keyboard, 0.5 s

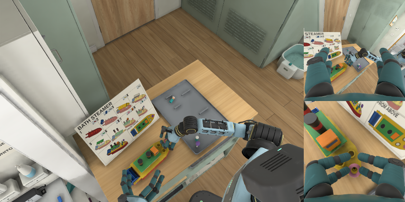R -11 1156 466, -62 78 -3, -5 0 100, 12, tips 19 -14 109, 19 14 109, -19 18 111, -19 -18 111. L -81 818 199, 20 18 96, 92 -38 -12, 112, tips 19 66 131, 19 -66 131, -19 -66 131, -19 66 131. Base. Camera 1241, -5 85 53, 100 6 0

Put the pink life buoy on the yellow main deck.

R> a1 f11 x1 middle 0 -2 -3 ring 0 2 -3
